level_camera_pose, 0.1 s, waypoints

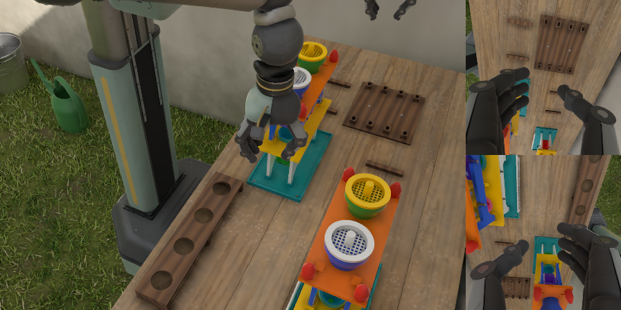R 63 610 596, 0 100 -1, -96 0 28, 40, tips 0 -30 145, 23 28 147, 0 28 147, -23 28 147. L 386 609 1084, 0 100 1, 93 0 -36, 40, tips 0 29 145, 23 -28 147, 0 -28 147, -23 -28 147. Base. Camera 943, -1 72 69, 100 1 0
R516652399500600499404500528040t500500500i500500500m500500500r500500500 L596652521500600501593500464040t500500500i500500500m500500500r500500500 B500500500

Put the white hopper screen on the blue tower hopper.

done
